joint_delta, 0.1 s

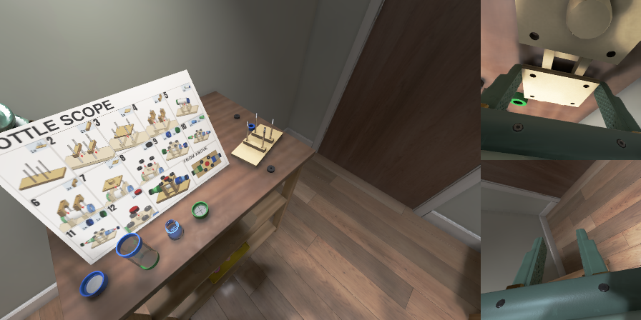R joints -20 51 65 129 89 -92 97, 417 -562 944, 74 -21 -64, -66 -41 -63, 38. L joints 74 60 -51 47 123 -89 -40, 614 544 784, 34 -33 -88, 70 71 1, 89. Torso joints 190. Base. Head 3 48. Camera 214 4 1221, 67 3 -74, 5 -100 0

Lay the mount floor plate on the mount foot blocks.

L501498500497499500499460 B500500500
